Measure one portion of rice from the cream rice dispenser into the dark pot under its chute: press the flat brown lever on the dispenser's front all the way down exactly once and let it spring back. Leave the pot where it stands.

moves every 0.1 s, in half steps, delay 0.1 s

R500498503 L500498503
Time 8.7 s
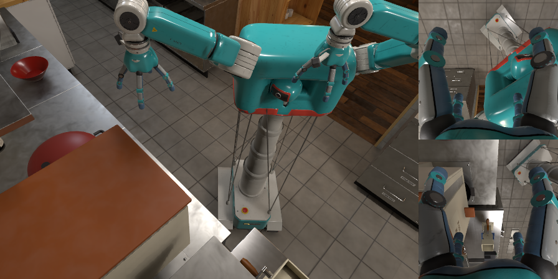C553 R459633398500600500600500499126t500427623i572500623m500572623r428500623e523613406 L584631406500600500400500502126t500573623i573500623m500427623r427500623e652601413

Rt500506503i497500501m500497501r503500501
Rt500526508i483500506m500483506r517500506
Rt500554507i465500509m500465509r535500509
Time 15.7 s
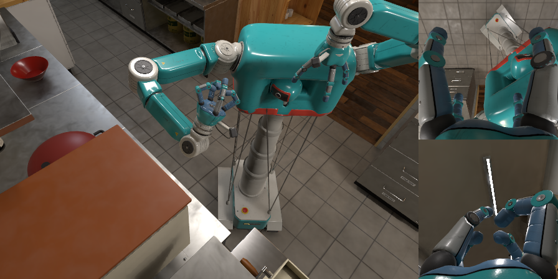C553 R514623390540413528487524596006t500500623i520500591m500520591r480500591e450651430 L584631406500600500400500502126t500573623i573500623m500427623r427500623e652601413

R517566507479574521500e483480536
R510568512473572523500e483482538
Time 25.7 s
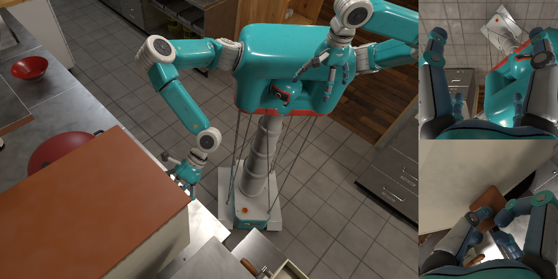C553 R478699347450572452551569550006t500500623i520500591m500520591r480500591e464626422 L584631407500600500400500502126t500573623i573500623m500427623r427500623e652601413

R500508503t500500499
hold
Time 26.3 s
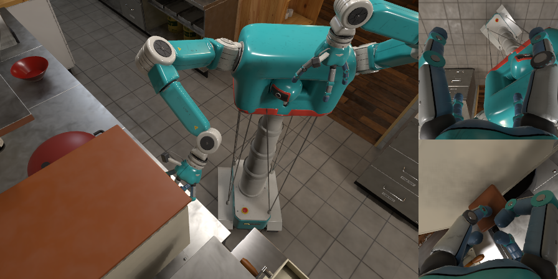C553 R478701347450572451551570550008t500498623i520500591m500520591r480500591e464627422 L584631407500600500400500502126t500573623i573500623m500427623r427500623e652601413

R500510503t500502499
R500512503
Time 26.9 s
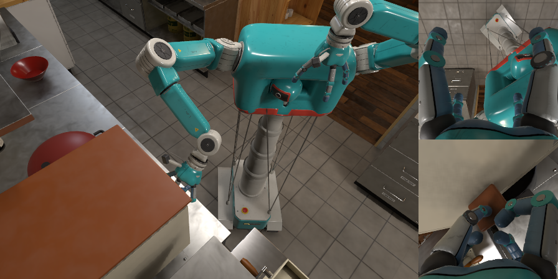C553 R478703348450572451551570550008t500498624i520500591m500520591r480500591e464628421 L584631407500600500400500502126t500573623i573500623m500427623r427500623e652601413

R497512503t500504498
R498514504t500504498
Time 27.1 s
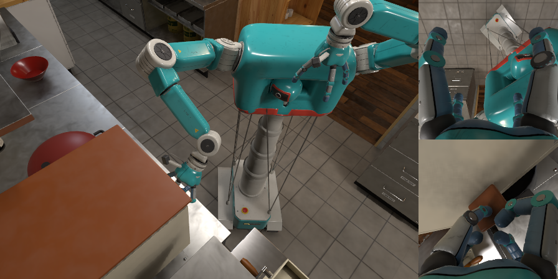C553 R478704348450572451551570550008t500499624i520500591m500520591r480500591e464629421 L584631406500600500400500502126t500573623i573500623m500427623r427500623e652601413

R498512504t500505498
R498512504
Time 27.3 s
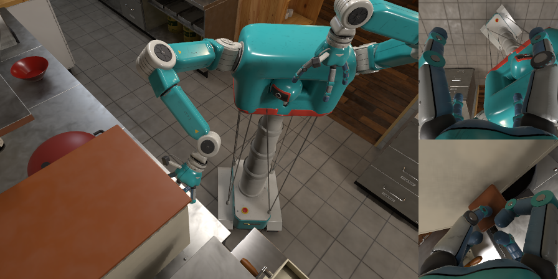C553 R478705348450572451551570550008t500499624i520500591m500520591r480500591e464629420 L584631406500600500400500502126t500573623i573500623m500427623r427500623e652601413

R498512504
R500514503
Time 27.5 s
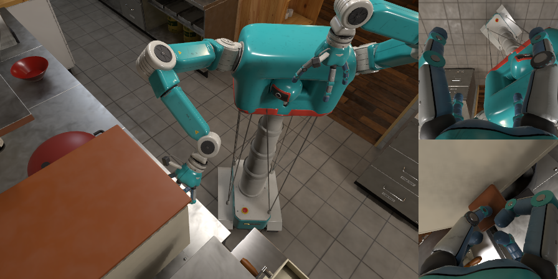C553 R478706348450572451551570550007t500499624i520500591m500520591r480500591e464629420 L584631407500600500400500502126t500573623i573500623m500427623r427500623e652601413

R500514503t500505497
R498514501t500506497
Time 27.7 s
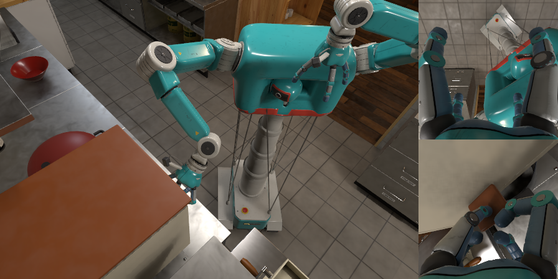C553 R478707348450572451551570550008t500499624i520500591m500520591r480500591e464630420 L584631407500600500400500502126t500573623i573500623m500427623r427500623e652601413

R498514501
R498514501t500506496e505502493
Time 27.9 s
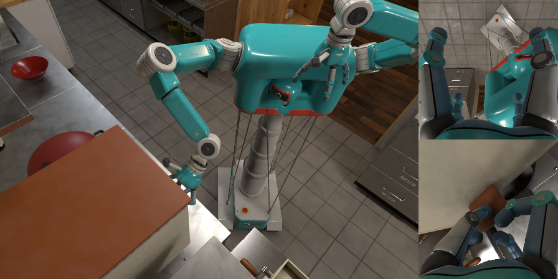C553 R478708348450571451551570550007t500499624i520500591m500520591r480500591e465630419 L584631407500600500400500502126t500573623i573500623m500427623r427500623e652601413

R500516503
R500518503
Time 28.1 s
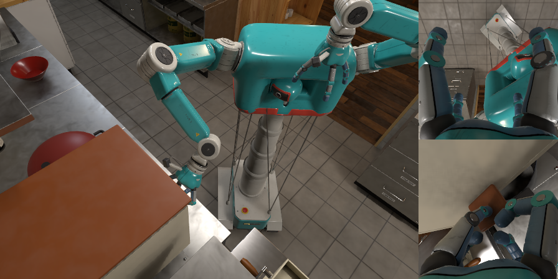C553 R478708348450571451551570549008t500498624i520500591m500520591r480500591e465630419 L584631407500600500400500502126t500573623i573500623m500427623r427500623e652600413

R499500498500500500500t500507496
R496498498502500499500
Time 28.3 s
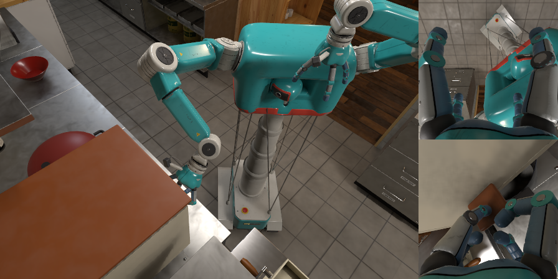C553 R478708348449571451551571549008t500498624i520500591m500520591r480500591e465630419 L584631407500600500400500502126t500573623i573500623m500427623r427500623e652600413

Rt500508495
hold
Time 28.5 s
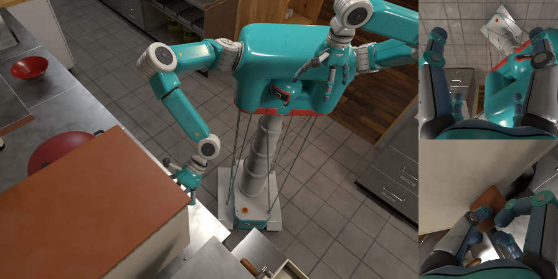C553 R478708347450571451551570549006t500500623i520500591m500520591r480500591e465630419 L584631406500600500400500502126t500573623i573500623m500427623r427500623e652601413

hold
hold
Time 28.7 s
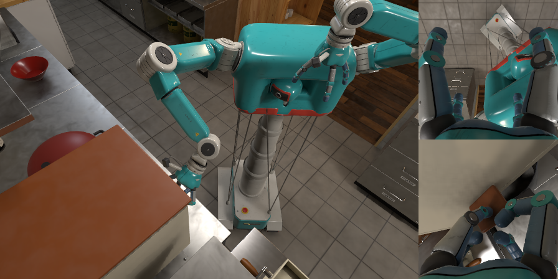C553 R478708347450571451551570549006t500500623i520500591m500520591r480500591e465630419 L584631407500600500400500502126t500573623i573500623m500427623r427500623e652600413

R501504504
R501500504
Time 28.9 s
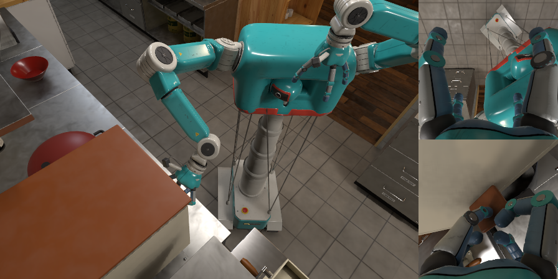C553 R478708347450571451551570549006t500500623i520500591m500520591r480500591e465630419 L584631407500600500400500502126t500573623i573500623m500427623r427500623e652600413

R501496504
R500490503
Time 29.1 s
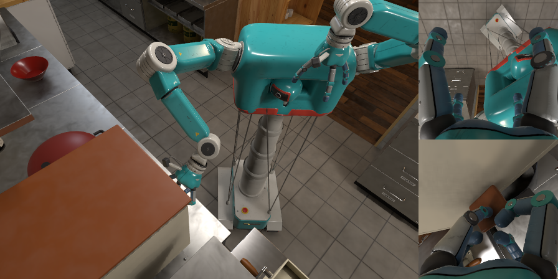C553 R478707347450571451551570549006t500500623i520500591m500520591r480500591e465629419 L584631407500600500400500502126t500573623i573500623m500427623r427500623e652600413

R500486503
R500480503
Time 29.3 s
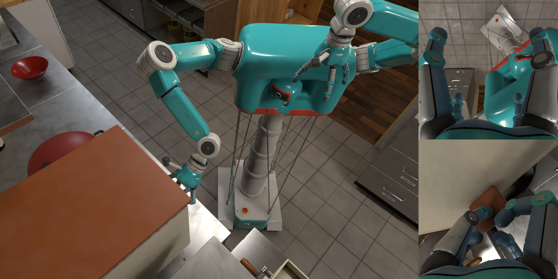C553 R478705347450571451551570549006t500500623i520500591m500520591r480500591e465629420 L584631407500600500400500502126t500573623i573500623m500427623r427500623e652600413

R501476504
R501474504t500506497
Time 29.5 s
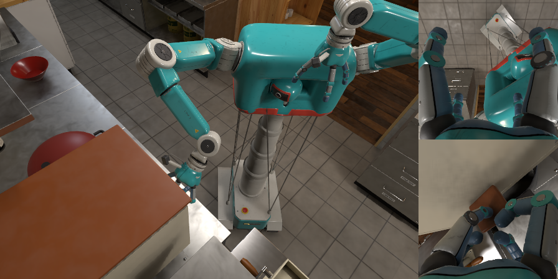C553 R478703347450571451551570549006t500500623i520500591m500520591r480500591e464628421 L584631406500600500400500502126t500573623i573500623m500427623r427500623e652600413

R501474504
R500472503503500500500
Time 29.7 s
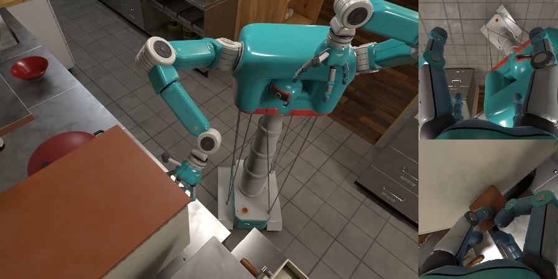C553 R478700348450571451551570550004t500502622i520500591m500520591r480500591e464626422 L584631406500600500400500502126t500573623i573500623m500427623r427500623e652600413

R500472503t500504498
R501472504
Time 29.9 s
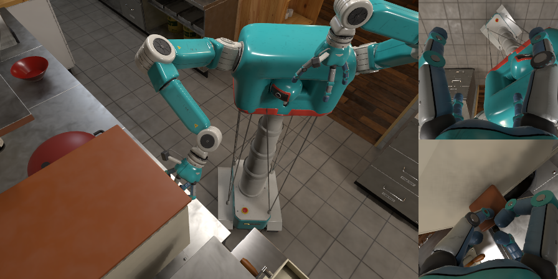C553 R478697348450572452551570550003t500503622i520500591m500520591r480500591e464625423 L584631406500600500400500502126t500573623i573500623m500427623r427500623e652600413

R505472509t500502499
R510468512t500499501
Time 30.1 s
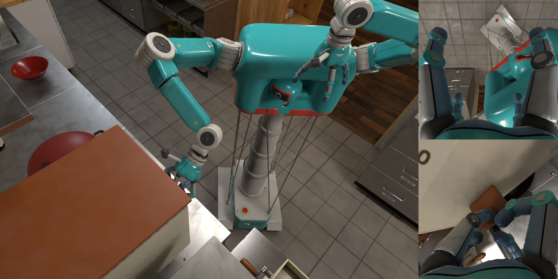C553 R478695348450572452551569550001t500505621i520500591m500520591r480500591e463624424 L584631406500600500400500502126t500573623i573500623m500427623r427500623e652600413

R516468515t500496502
R522472523t500495502
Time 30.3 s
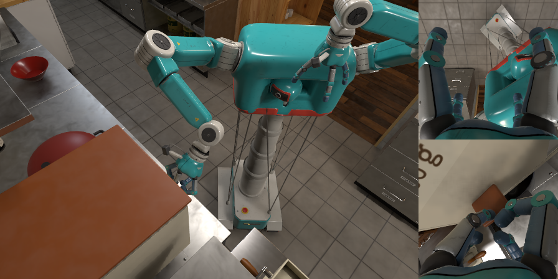C553 R480692349450572452551569550002t500504621i520500591m500520591r480500591e463624425 L584631406500600500400500502126t500573623i573500623m500427623r427500623e652600413

R526476530
R532478534
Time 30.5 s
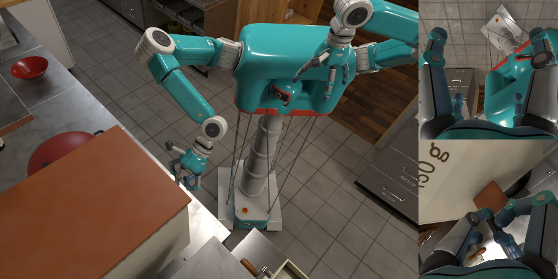C553 R483689353450572452551570550006t500501623i520500591m500520591r480500591e464621426 L584631406500600500400500502126t500573623i573500623m500427623r427500623e652600413

R534482537e510480505
R537484537
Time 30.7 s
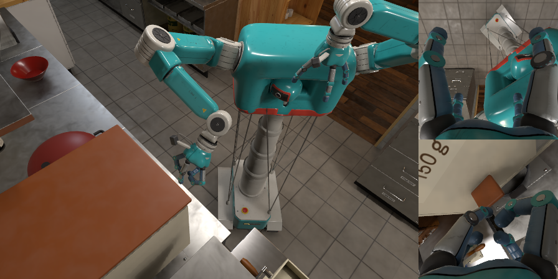C553 R487687356450572452551570550006t500500623i520500591m500520591r480500591e464619427 L584631406500600500400500502126t500573623i573500623m500427623r427500623e652600413

R537486537
R532488534
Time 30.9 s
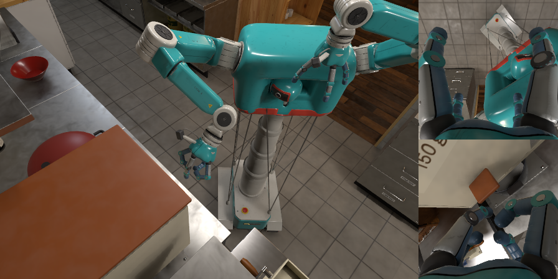C553 R490686359450572452551570550006t500500623i520500591m500520591r480500591e465618427 L584631406500600500400500502126t500573623i573500623m500427623r427500623e652601413

R526488527
R521490521
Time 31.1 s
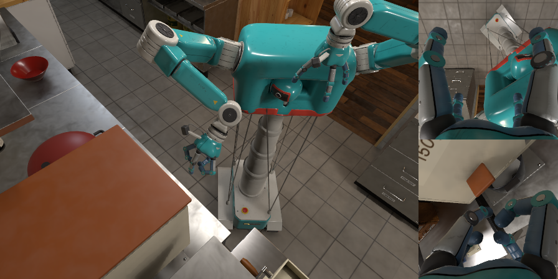C553 R494685363450572452551570550006t500500623i520500591m500520591r480500591e466617427 L584631406500600500400500502126t500573623i573500623m500427623r427500623e652601413

R515494514
R507496508
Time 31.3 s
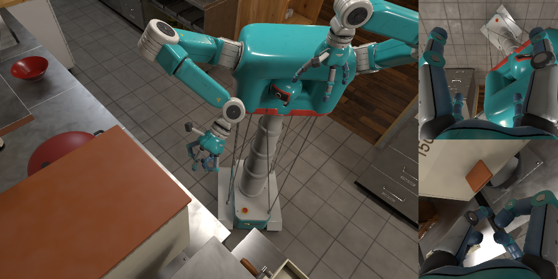C553 R495685364450572452551570550006t500500623i520500591m500520591r480500591e467616426 L584631406500600500400500502126t500573623i573500623m500427623r427500623e652600413

hold
hold
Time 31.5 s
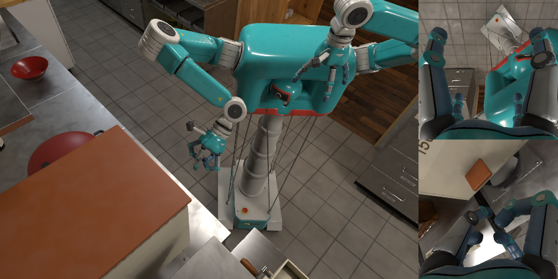C553 R496685365450572452551570550006t500500623i520500591m500520591r480500591e467616426 L584631406500600500400500502126t500573623i573500623m500427623r427500623e652600413

hold
Rt500496502i500500504m500500503r500500504
Rt500479507i508500518m500508518r492500518
Rt500457507i528500531m500528531r472500531
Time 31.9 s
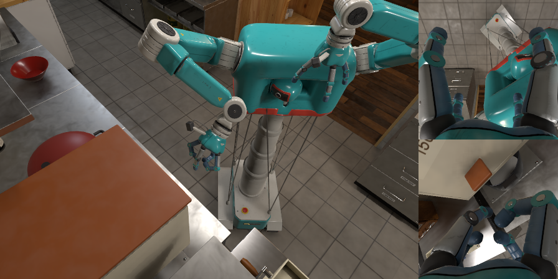C553 R496685365450572452551570550009t500498624i520500593m500520593r480500593e467616426 L584631406500600500400500502126t500573623i573500623m500427623r427500623e652601413

Rt500442501i542500528m500542528r458500528
Rt500450495i545500515m500545515r455500515
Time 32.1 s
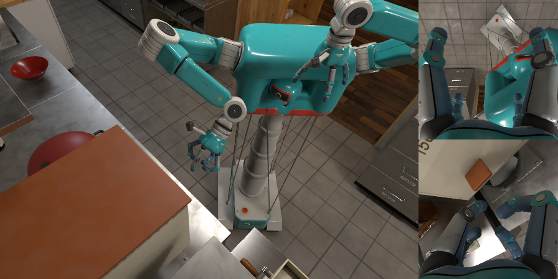C553 R496685365450572452551570550033t500481629i527500608m500527609r473500608e467616426 L584631406500600500400500502126t500573623i573500623m500427623r427500623e652601413

Rt500466492
Ri515500499r485500499
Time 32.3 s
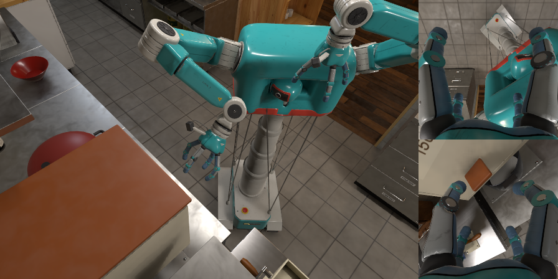C553 R496685365450572452551569550113t500438627i564500624m500564625r436500624e467616426 L584631406500600500400500502126t500573623i573500623m500427623r427500623e652601413

hold
hold
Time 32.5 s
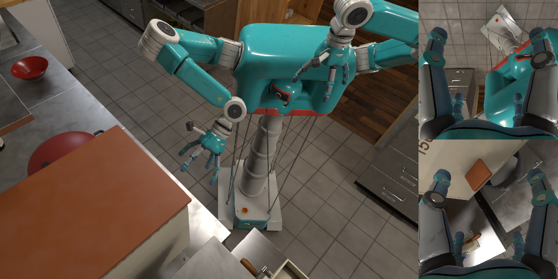C553 R496685365450572452551569550126t500429624i571500623m500572624r429500623e467616426 L584631406500600500400500502126t500573623i573500623m500427623r427500623e652601413

hold
hold
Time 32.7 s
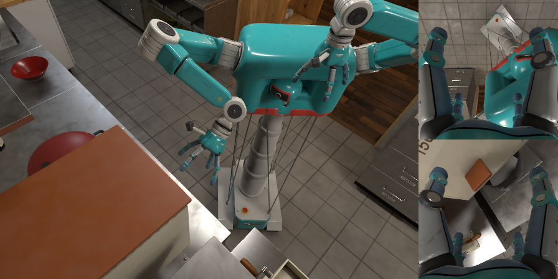C553 R496685365450572452551569550126t500427623i573500623m500572624r427500623e467616426 L584631406500600500400500502126t500573623i573500623m500427623r427500623e652601413

hold
hold
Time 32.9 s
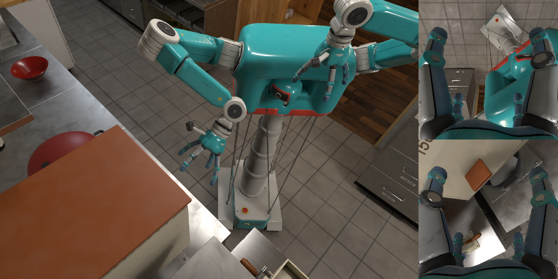C553 R496685365450572452551570550126t500427623i573500623m500572624r427500623e467616426 L584631406500600500400500502126t500573623i573500623m500427623r427500623e652601413

hold
hold
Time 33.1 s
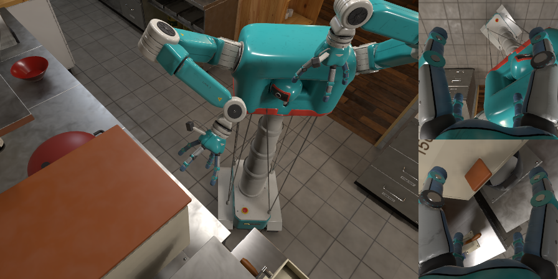C553 R496685365450572452551569550126t500427623i573500623m500572624r427500623e467616426 L584631406500600500400500502126t500573623i573500623m500427623r427500623e652601413

hold
hold
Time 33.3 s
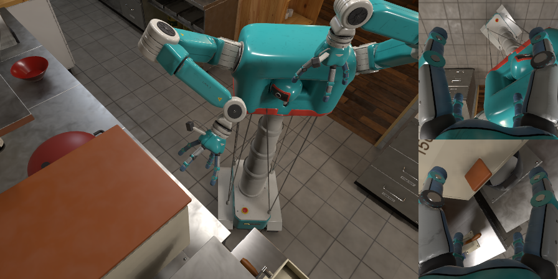C553 R496685365450572452551570550126t500427623i573500623m500572624r427500623e467616426 L584631406500600500400500502126t500573623i573500623m500427623r427500623e652601413

hold
hold
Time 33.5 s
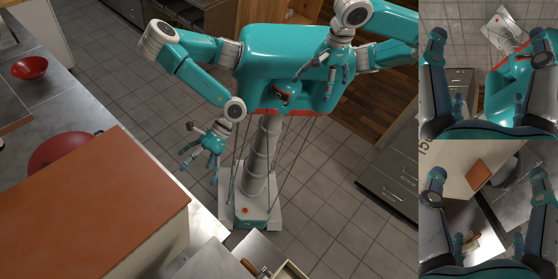C553 R496685365450572452551570550126t500427623i573500623m500572624r427500623e467616426 L584631406500600500400500502126t500573623i573500623m500427623r427500623e652601413

done
